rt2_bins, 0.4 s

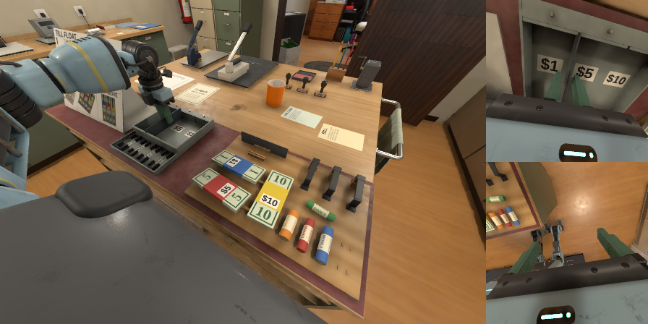R 322 -288 257, 0 0 -100, 0 -100 0, 110. L 494 571 40, 0 0 -100, 0 -100 0, 22. Base. Head 32 49. Camera 191 41 397, 56 35 -75, 52 -85 0

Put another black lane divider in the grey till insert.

0 128 128 128 128 128 128 0 129 122 162 127 129 125 205 128 128 128 128 128
